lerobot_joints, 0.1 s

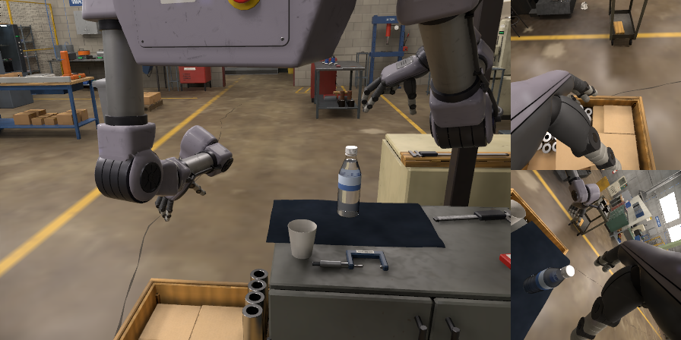R joints 33 13 79 -120 102 80, 551 -146 312, 33 18 -93, -27 96 9, 96, tips 15 -12 123, 26 105 124, 5 106 125, -11 40 67, -27 37 60. L joints -14 0 98 -30 -82 145, 339 375 54, 51 6 -86, 60 -74 30, 96, tips 15 13 123, 26 -105 124, 5 -106 125, -16 -106 122, -40 -102 103. Torso joints 798. Base. Camera -510 -259 515, 85 40 -34, 42 -91 -3
{"right_j1.pos": 33.1, "right_j2.pos": 13.1, "right_j3.pos": 78.9, "right_j4.pos": -120.3, "right_j5.pos": 101.5, "right_j6.pos": 80.1, "right_grip.pos": 100, "right_thumb_x.pos": 15.0, "right_thumb_y.pos": -12.3, "right_thumb_z.pos": 123.0, "right_index_x.pos": 25.9, "right_index_y.pos": 105.5, "right_index_z.pos": 124.4, "right_middle_x.pos": 5.0, "right_middle_y.pos": 106.3, "right_middle_z.pos": 125.3, "right_ring_x.pos": -11.3, "right_ring_y.pos": 40.1, "right_ring_z.pos": 66.7, "right_little_x.pos": -27.0, "right_little_y.pos": 37.4, "right_little_z.pos": 60.2, "left_j1.pos": -13.9, "left_j2.pos": -0.2, "left_j3.pos": 97.9, "left_j4.pos": -29.9, "left_j5.pos": -82.4, "left_j6.pos": 144.9, "left_grip.pos": 100, "left_thumb_x.pos": 15.0, "left_thumb_y.pos": 12.7, "left_thumb_z.pos": 122.9, "left_index_x.pos": 25.9, "left_index_y.pos": -105.4, "left_index_z.pos": 124.4, "left_middle_x.pos": 5.0, "left_middle_y.pos": -106.2, "left_middle_z.pos": 125.3, "left_ring_x.pos": -16.1, "left_ring_y.pos": -106.3, "left_ring_z.pos": 121.7, "left_little_x.pos": -39.7, "left_little_y.pos": -102.0, "left_little_z.pos": 103.2, "t1.pos": 797.6, "forward.pos": 0.0, "left.pos": 0.0, "turn_left.pos": 0.0}

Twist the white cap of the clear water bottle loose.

{"right_j1.pos": 32.5, "right_j2.pos": 13.0, "right_j3.pos": 79.5, "right_j4.pos": -120.2, "right_j5.pos": 100.7, "right_j6.pos": 81.5, "right_grip.pos": 100, "right_thumb_x.pos": 15.0, "right_thumb_y.pos": -11.9, "right_thumb_z.pos": 123.1, "right_index_x.pos": 25.9, "right_index_y.pos": 105.4, "right_index_z.pos": 124.4, "right_middle_x.pos": 5.0, "right_middle_y.pos": 106.2, "right_middle_z.pos": 125.3, "right_ring_x.pos": -11.1, "right_ring_y.pos": 39.5, "right_ring_z.pos": 66.9, "right_little_x.pos": -26.8, "right_little_y.pos": 37.5, "right_little_z.pos": 59.7, "left_j1.pos": -12.5, "left_j2.pos": 0.2, "left_j3.pos": 98.7, "left_j4.pos": -26.9, "left_j5.pos": -80.8, "left_j6.pos": 138.4, "left_grip.pos": 100, "left_thumb_x.pos": 15.1, "left_thumb_y.pos": 12.3, "left_thumb_z.pos": 123.0, "left_index_x.pos": 25.9, "left_index_y.pos": -105.4, "left_index_z.pos": 124.4, "left_middle_x.pos": 5.0, "left_middle_y.pos": -106.2, "left_middle_z.pos": 125.3, "left_ring_x.pos": -16.1, "left_ring_y.pos": -106.3, "left_ring_z.pos": 121.7, "left_little_x.pos": -39.7, "left_little_y.pos": -102.0, "left_little_z.pos": 103.2, "t1.pos": 797.6, "forward.pos": 0.1, "left.pos": -0.1, "turn_left.pos": 0.0}
